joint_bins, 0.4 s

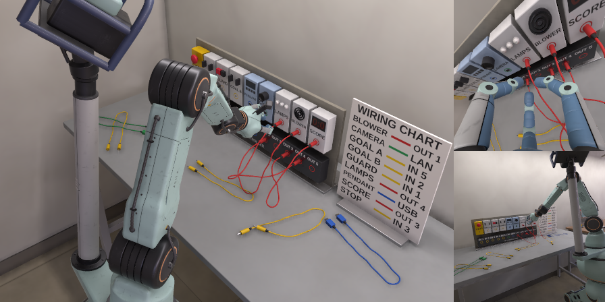R joints -34 11 118 45 -22 119, 519 299 233, 80 29 -53, -34 -50 -79, 22, tips 0 -20 147, 17 9 146, -16 9 146. Torso joints 230. Base. Camera -272 -687 1044, 45 67 -59, 83 -56 -1

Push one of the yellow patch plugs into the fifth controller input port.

145 112 133 127 179 80 33 128 131 127 124 126 126 132 126 126 128 128 128 128
